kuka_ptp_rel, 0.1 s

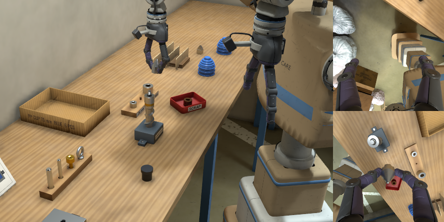R joints 132 11 -124 84 -70 42 -142, 434 -182 218, 0 0 -100, 50 -87 0, 23, tips 0 -21 145, 0 19 146. L joints -11 147 51 114 -83 60 -119, 279 299 345, 0 0 -100, 0 -100 0, 126, tips 0 75 146, 0 -74 147. Torso joints 496. Base. Camera 596 1052 753, -14 -86 -49, -99 15 3

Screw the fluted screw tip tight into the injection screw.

R: PTP_REL {A1 -0.97, A2 -4.15, A3 -1.19, A4 -4.86, A5 0.48, A6 2.17, A7 -1.91}
R: GRIP(7.8)
L: PTP_REL {A1 0.05, A2 -0.02, A3 0.03, A4 0.06, A5 0.00, A6 0.02, A7 0.05}
